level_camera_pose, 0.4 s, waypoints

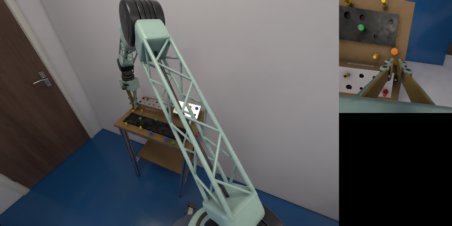R -296 602 843, 0 100 0, -91 0 40, 13. Base. Head -21 39. Camera 1523, 0 63 78, 100 0 0
R426650461500600500409500540013 B500500500 E500500

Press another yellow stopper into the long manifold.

R426648460500600500409500540011
